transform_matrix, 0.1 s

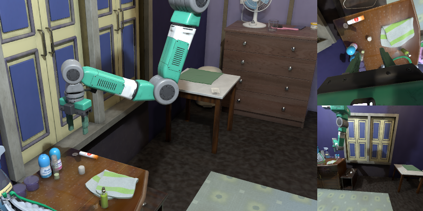R 338 -287 857, 0 0 -100, 0 100 0, 56. Base. Camera 1228 491 1470, -81 -41 -41, -45 89 0
matrix: -1.000 0.002 0.004 0.338 0.002 1.000 0.002 -0.287 -0.004 0.002 -1.000 0.857; gripper: 0.056
base: 0.000 0.000 0.000

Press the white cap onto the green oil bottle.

matrix: -1.000 0.001 0.004 0.338 0.001 1.000 0.002 -0.287 -0.004 0.002 -1.000 0.834
